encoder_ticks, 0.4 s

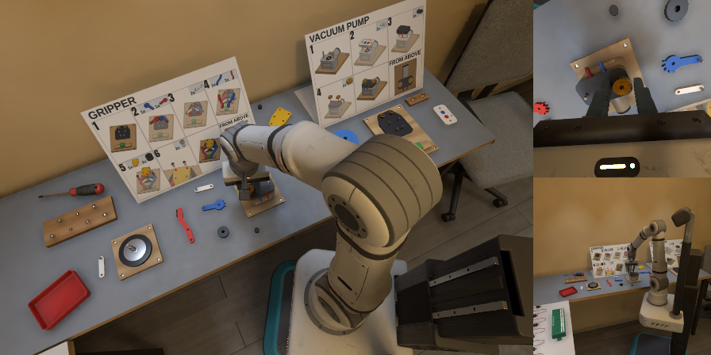R joints 43 4 130 0 46 -149, 321 -241 892, 0 0 -100, 96 27 0, 32. Torso joints 380. Base. Camera 196 114 1651, 10 -46 -88, -99 -14 -3
2536,2092,3533,2050,2569,356,32,380,0,0,2048

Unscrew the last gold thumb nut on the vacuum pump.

2536,2090,3533,2051,2568,949,32,380,0,0,2048
